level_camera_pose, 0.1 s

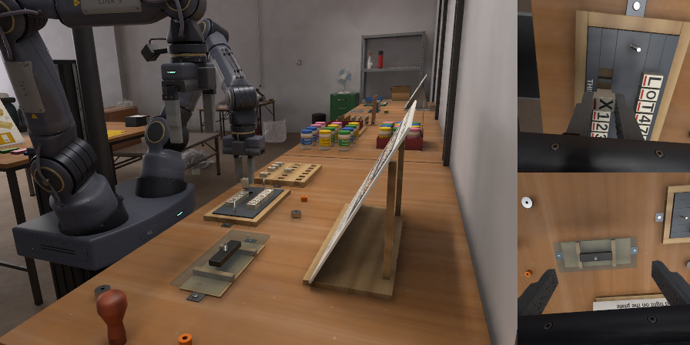R -124 106 708, 0 100 0, 37 0 93, 110. L -49 296 1037, 0 100 0, 92 0 -38, 24. Base. Camera 361, -1 26 97, 100 4 0
R469526427500600500537500593110 L488574509500600500592500462024 B500500500

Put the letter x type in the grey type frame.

L488574510500600500592500462013
